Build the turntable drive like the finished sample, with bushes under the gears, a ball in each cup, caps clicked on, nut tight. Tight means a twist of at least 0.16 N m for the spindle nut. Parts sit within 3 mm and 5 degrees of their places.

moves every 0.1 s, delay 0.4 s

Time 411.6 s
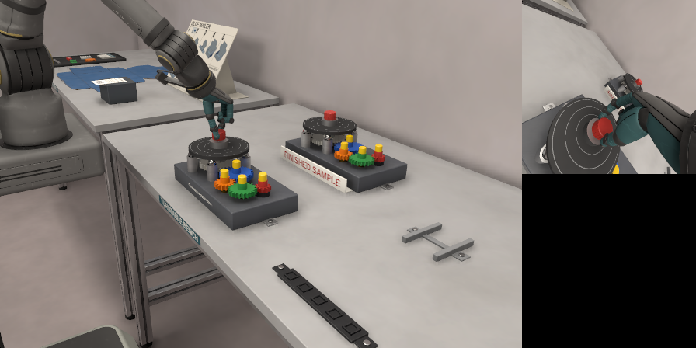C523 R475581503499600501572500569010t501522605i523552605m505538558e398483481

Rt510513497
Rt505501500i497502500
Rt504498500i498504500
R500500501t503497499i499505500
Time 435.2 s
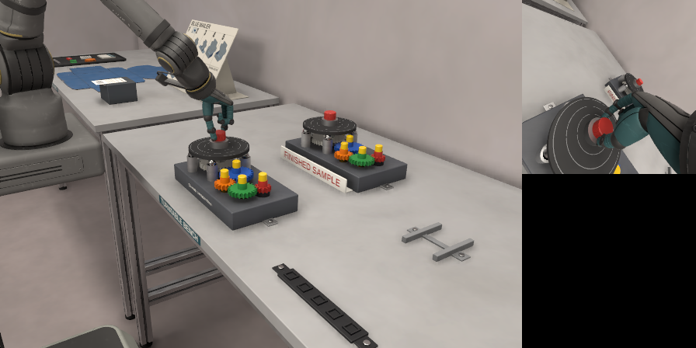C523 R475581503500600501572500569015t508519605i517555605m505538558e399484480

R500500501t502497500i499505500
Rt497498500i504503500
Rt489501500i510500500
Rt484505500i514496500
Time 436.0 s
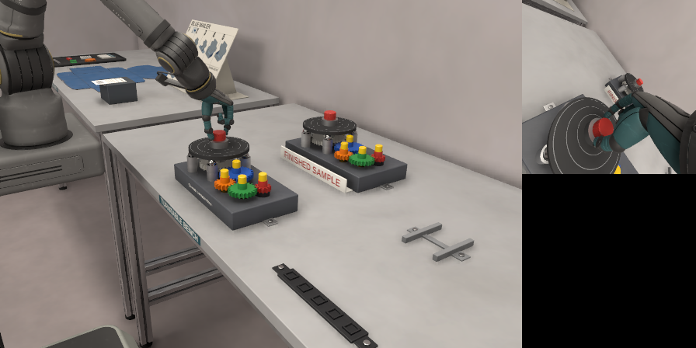C523 R475581503499600501572500569019t504517605i521560605m505538558e399484480

Rt511509500
Ri495493498
Rt510508499i495494497
Rt511508498i494494497
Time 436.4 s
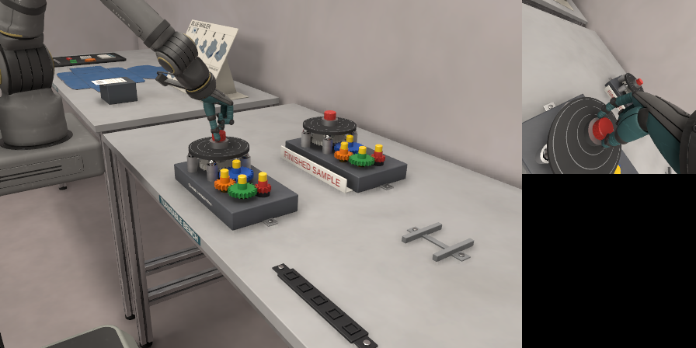C523 R475581503500600501572500569007t499524605i526550605m505538558e399484480

Rt511509498i493494497
Rt512509498i493493497
Rt512510497i494492497
Rt512512497i495491497
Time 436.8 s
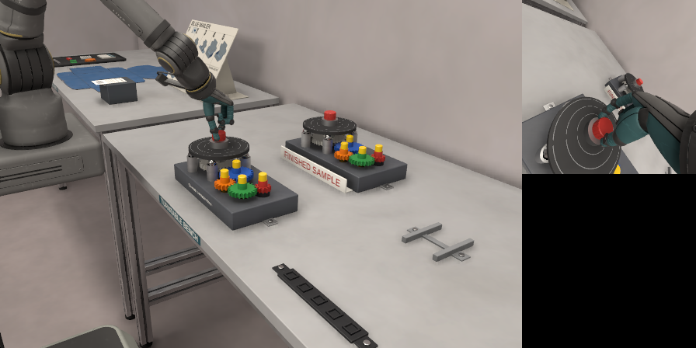C523 R475581503500600501572500569010t501522605i523552605m505538558e399484480

hold
Rt505501500i497501500
Rt503499500i498504500
Rt502497500i498505500
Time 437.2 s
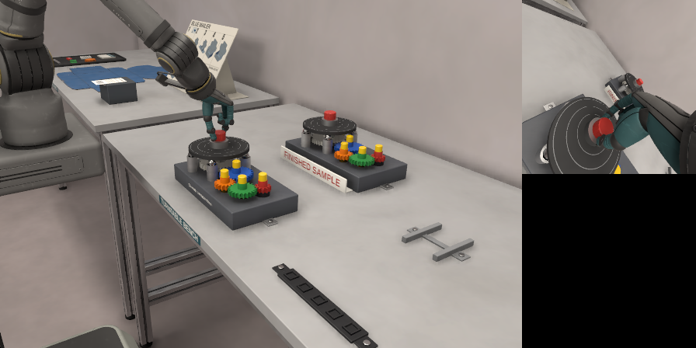C523 R475582503499600501572500569015t509519605i516555605m505538558e399484480

Rt499498500i501504500
Rt492499500i507502500
Rt486503500i513497500
Rt485506500i515494500
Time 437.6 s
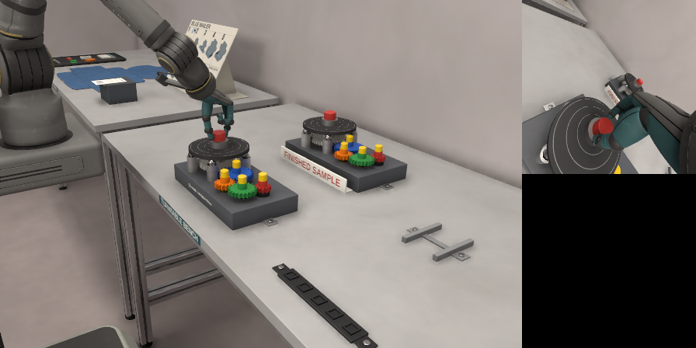C523 R475581503500600501572500569019t513517605i512559605m505538558e399484480

Rt490508500i509493500
Rt499510499i502491499
Rt506512499i495489498
Rt509512499i494488497
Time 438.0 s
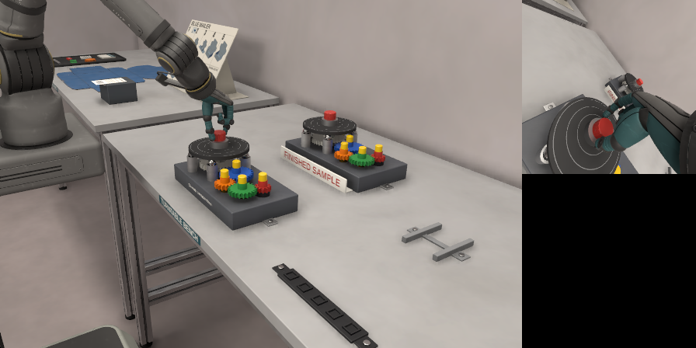C523 R475581503499600501572500569018t501517605i524558605m505538558e399484480

Rt510508500i495493498
Ri495493498
Rt511508499i494494497
Rt512508498i494494497
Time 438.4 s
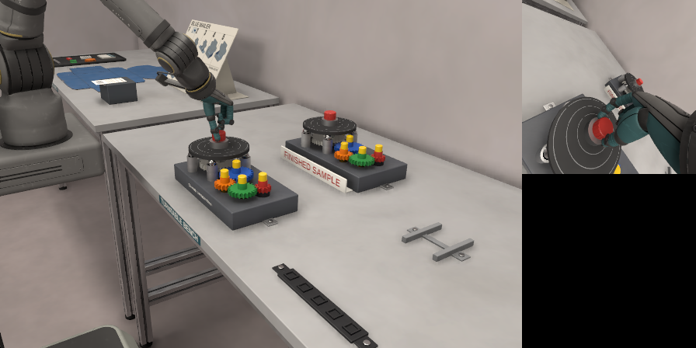C523 R475581503500600501572500569007t499524605i526550605m505538558e399484480

Rt512509498i493494497
Rt512510497i494493497
Rt511511497i494492497
Rt510512497
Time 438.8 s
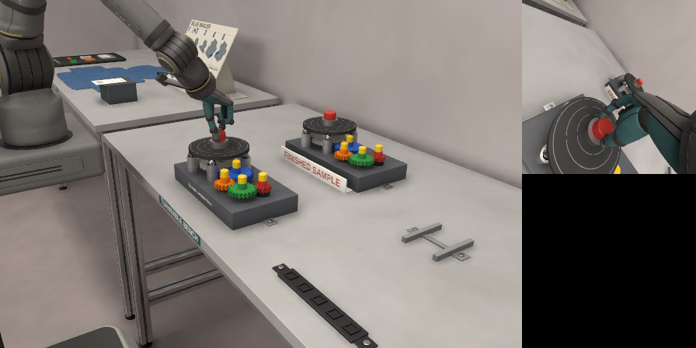C523 R475581503500600501572500569011t502521605i522552605m505538558e399484480

Rt509513497
Rt504500500i498503500
Rt503497500i498505501
Rt501497500i499505500
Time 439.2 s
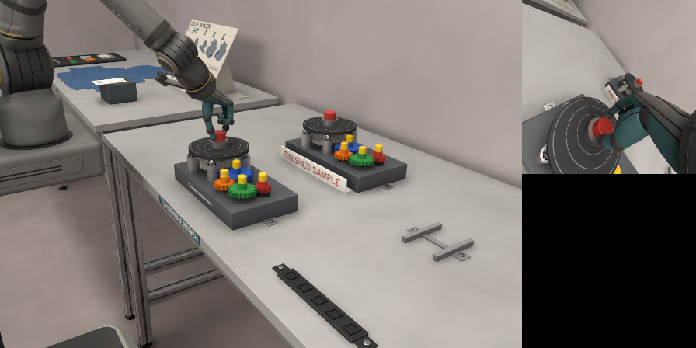C523 R475582503500600501572500569015t510519605i514555605m505538558e399484480

Rt496498500i505503500
Rt488501500i511499500
Rt485505500i515495500
Rt488508500i512493500
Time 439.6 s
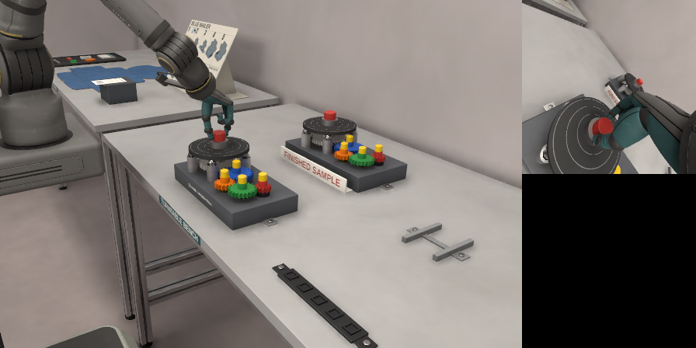C523 R475581503499600501572500569020t513516605i512560606m505538558e399484480

Rt495509500i504492499
Rt503511499i497490498
Rt508513499i494488497
Rt510509499i495492498
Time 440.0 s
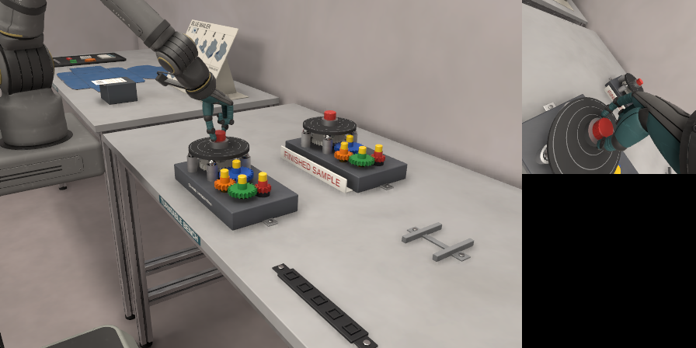C523 R475581503499600501572500569016t499519605i527557606m505538558e399484480

Ri495493498
Rt510508499i495494498
Rt510508499i494494498
Rt512509498i494494497
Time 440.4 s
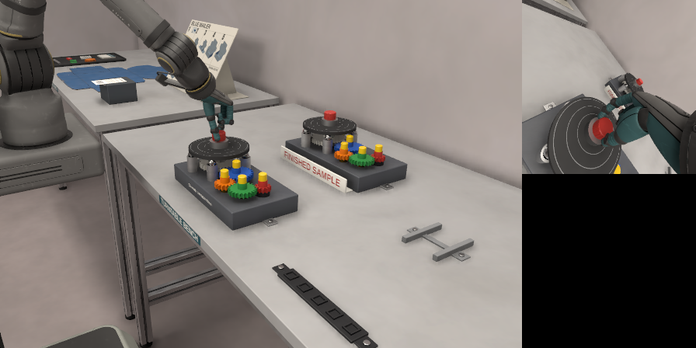C523 R475581503499600501572500569008t499524605i525550605m505538558e399484480

Rt512510498i493494497
Rt512511497i494493497
Rt511512497i495492497
hold
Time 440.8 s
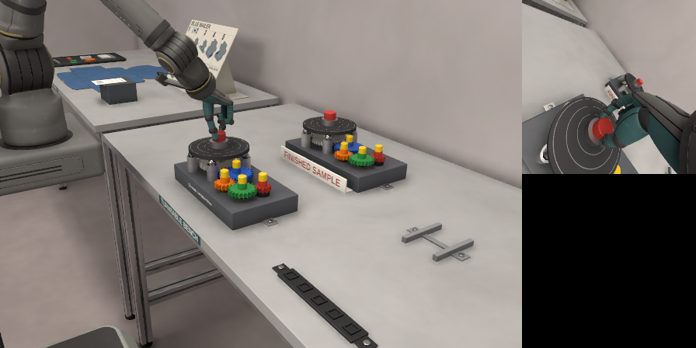C523 R475581503500600501572500569012t503520605i521553605m505538558e399484480

Rt504501499i497502500
R500500501t502498499i498504500
Rt502497499i499505500
Rt498498500i502504500
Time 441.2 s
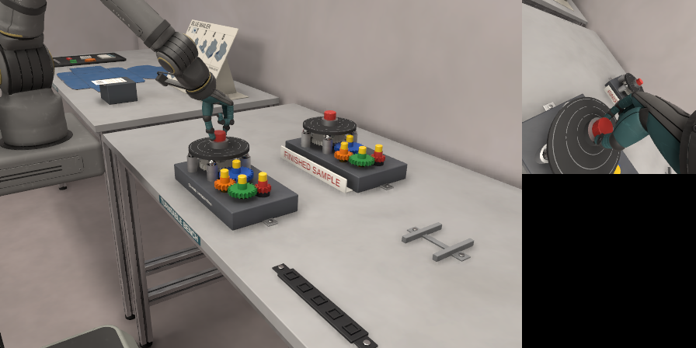C523 R475582503500600501572500569015t512519605i514555605m505538558e399484480

Rt491500500i508501500
Rt486504500i514497500
Rt485507500i514494500
Rt492508500i508492500
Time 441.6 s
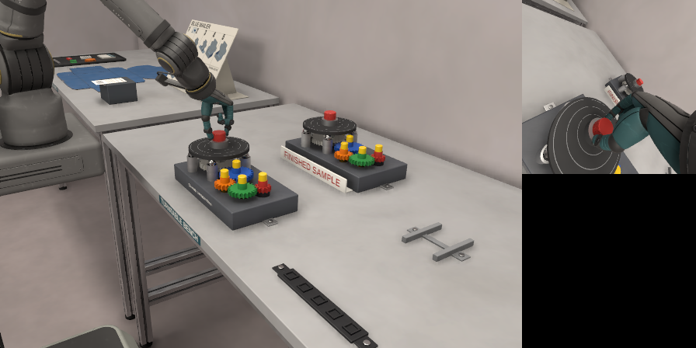C523 R475582503499600501572500569021t513516604i513560605m505538558e399484480

Rt500510500i500490499
Rt507512500i494488498
Rt509512499i494489497
Rt510508500i495493498
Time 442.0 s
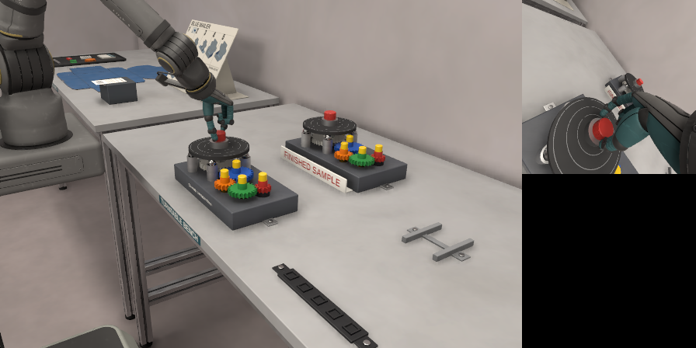C523 R475582503499600501572500569013t497521605i528556605m505538558e399484480

Rt510508499
Rt511508499i494494497
Rt512509498i494494497
Rt512509498i493494497
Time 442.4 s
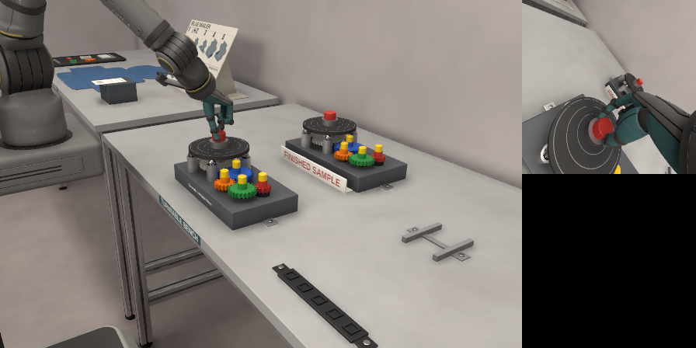C523 R475581503500600501572500569008t499524605i525550605m505538558e399484480

Rt512510497i493493497
Rt511512497i494492497
Rt510513497
hold
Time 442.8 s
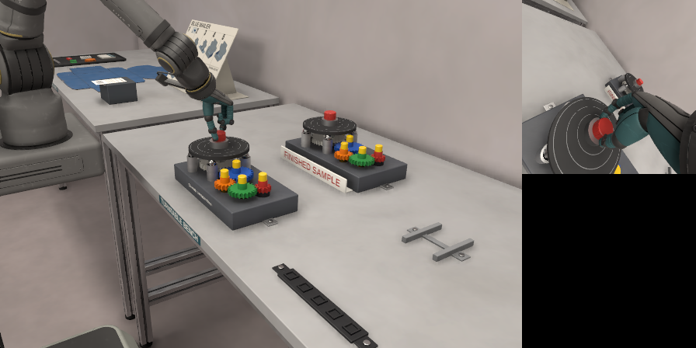C523 R475582503500600501572500569013t504520605i520553605m505538558e399484480

Rt503499500i498503500
Rt502497499i498506500
Rt500497500i500505500
Rt494499500i506503500
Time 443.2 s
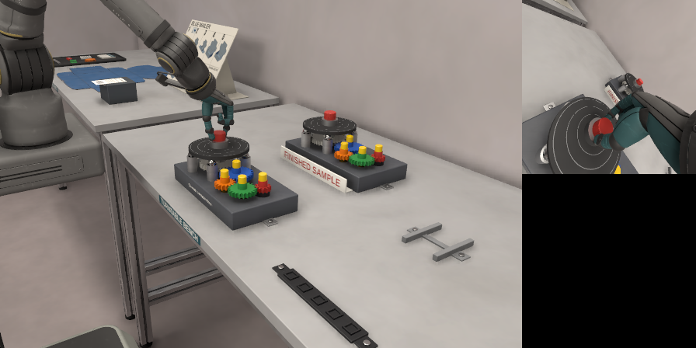C523 R475582503500600501572500569016t512518605i513556605m505538558e399484480

Rt487502500i512498500
Rt485506500i515494500
Rt489508500i511493500
Rt497509500i503492499
